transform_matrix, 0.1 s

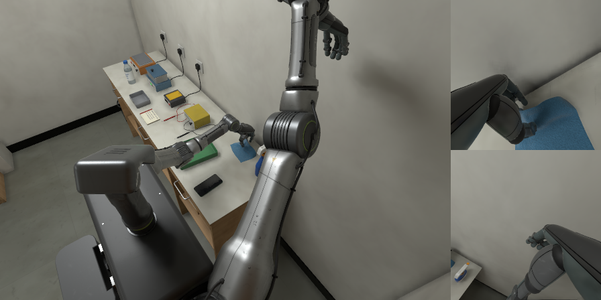R 700 122 1628, 0 0 -100, 100 0 0, 114, tips 18 -13 147, 25 124 148, 5 125 149, -15 125 145, -33 123 122. L 763 509 889, -1 1 -100, -100 -9 1, 26, tips 18 -25 148, 18 -87 149, 8 -52 88, -12 -48 79, -25 -46 71. Camera 76 -340 2038, 35 57 -74, 83 -56 -3
right matrix: 0.000 1.000 -0.002 0.700 1.000 0.000 -0.002 0.122 -0.002 -0.002 -1.000 1.628; gripper: 0.114; thumb: 0.018 -0.013 0.147; index: 0.025 0.124 0.148; middle: 0.005 0.125 0.149; ring: -0.015 0.125 0.145; little: -0.033 0.123 0.122
left matrix: 0.091 -0.996 -0.010 0.763 -0.996 -0.091 0.006 0.509 -0.007 0.009 -1.000 0.889; gripper: 0.026; thumb: 0.018 -0.025 0.148; index: 0.018 -0.087 0.149; middle: 0.008 -0.052 0.088; ring: -0.012 -0.048 0.079; little: -0.025 -0.046 0.071

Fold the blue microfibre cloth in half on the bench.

right matrix: 0.000 1.000 -0.004 0.699 1.000 0.000 -0.002 0.122 -0.002 -0.004 -1.000 1.628
left matrix: 0.078 -0.997 -0.010 0.763 -0.997 -0.078 0.005 0.513 -0.006 0.010 -1.000 0.885; gripper: 0.027; index: 0.018 -0.088 0.149; middle: 0.007 -0.052 0.089; ring: -0.012 -0.048 0.078; little: -0.025 -0.046 0.070
